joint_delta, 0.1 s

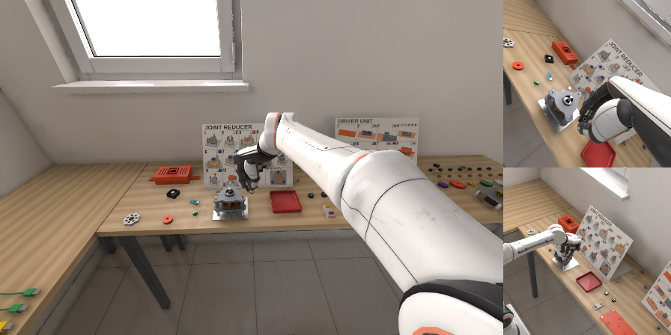R joints -9 -9 110 0 51 -36, 562 136 150, 1 0 -100, 91 42 1, 15, tips 21 47 177, 33 83 178, 8 84 178, -14 60 80, -31 60 72. Torso joints 280. Base. Camera 29 152 586, 83 -4 -56, -5 -100 0

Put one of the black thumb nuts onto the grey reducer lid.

R511517487576533348485t501516495i498492498m500493497r500500500l501500500 B500500500
